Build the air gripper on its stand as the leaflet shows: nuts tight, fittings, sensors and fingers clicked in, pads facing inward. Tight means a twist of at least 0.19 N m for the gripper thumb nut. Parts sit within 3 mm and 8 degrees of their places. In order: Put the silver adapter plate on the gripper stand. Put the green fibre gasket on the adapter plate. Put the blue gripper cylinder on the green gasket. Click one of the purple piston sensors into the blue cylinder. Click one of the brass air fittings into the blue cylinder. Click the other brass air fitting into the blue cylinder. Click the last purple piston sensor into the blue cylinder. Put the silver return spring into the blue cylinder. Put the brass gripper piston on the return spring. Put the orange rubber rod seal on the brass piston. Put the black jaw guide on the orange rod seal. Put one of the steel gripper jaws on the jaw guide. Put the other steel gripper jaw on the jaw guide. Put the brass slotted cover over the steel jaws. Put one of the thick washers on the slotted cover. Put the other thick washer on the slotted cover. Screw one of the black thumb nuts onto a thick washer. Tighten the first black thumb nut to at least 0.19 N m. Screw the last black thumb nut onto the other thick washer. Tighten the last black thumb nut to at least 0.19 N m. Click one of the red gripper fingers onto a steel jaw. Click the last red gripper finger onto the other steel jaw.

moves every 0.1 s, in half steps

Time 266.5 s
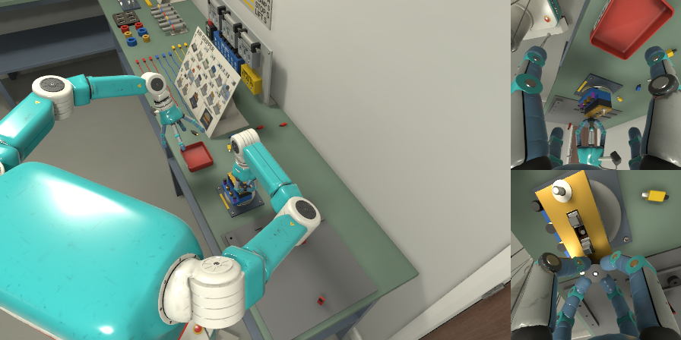C551 R496736426500600499578499437019t500483620i516500621m500516621r484500621e528684361 L440721467537590475486531594126t500573623i573500623m500427623r427500623e365654437

Ri466499473r534499473
Ri466499473r534499473
Rt500516490i472499481m500473482r528499481
Rt500506497i489500495m500490495r511500495
Rt500499500i501500500m500501500r499500500
Rt500498500i502500500m500502500r498500500
Rt500497500i503500500m500502500r498500500
Rt500497500i503500500m500502500r498500500
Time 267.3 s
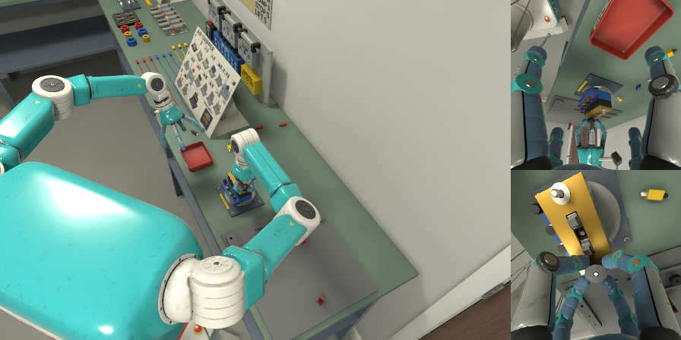C551 R495736426500600499577500436025t500481620i519500622m500519622r481500622e527684361 L440721467537590475486532594126t500573623i573500623m500427623r427500623e365654437

Rt500498500r498500500
Rt500501500m500501499
hold
Rt500501500
hold
R499492497
R499488497500492500500t500497501i503500500m500504501r497500500
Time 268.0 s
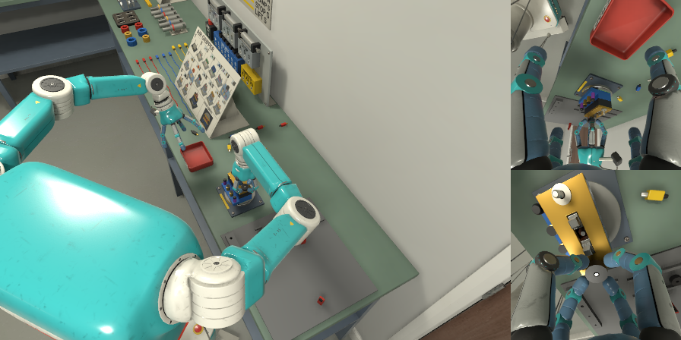C551 R495736426500600499577500436027t500481620i521500622m500521621r479500622e527684361 L440721467537590475486532594126t500573623i573500623m500427623r427500623e365654437

R501490498502454501500t500495502i504500501r496500501
R501496498502412501500t500495502i504500501m500505501r496500501
R499498497500392500500t500496502i503500501m500503501r497500501e510476507
R499498497501390498500
R500496500500390500500i502500500
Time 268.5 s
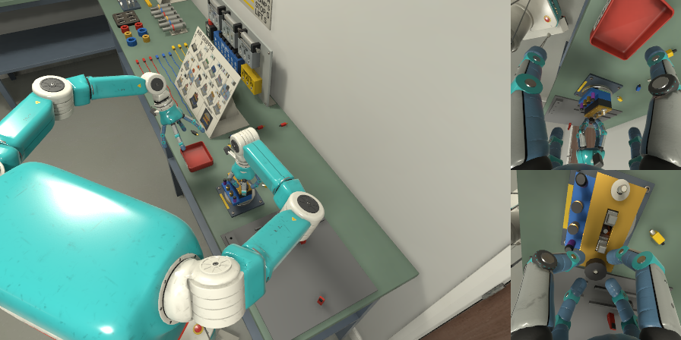C551 R495735426500600500600500506038t500474623i525500623m500526623r475500623e530679362 L440721467537590475486532594126t500573623i573500623m500427623r427500623e365655437

R499498497500388500500t500499500m500501500r499500500
R499498497500388500500
R499498497500390500500
R498498499500390500500e505480504
R499496497500388500500
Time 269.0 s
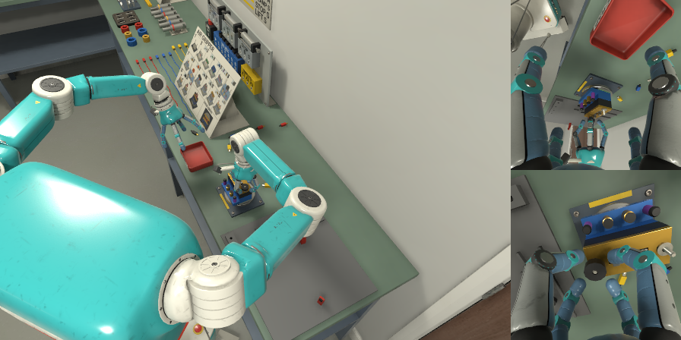C551 R495735426500600500545500589040t500474623i527500623m500527623r474500623e531675363 L440721467537590475486532594126t500573623i573500623m500427623r427500623e365654437

R501496498500388500500
R501498498500390500500
R500496500500390500500
R498496499500388500500
R496498498500388500500
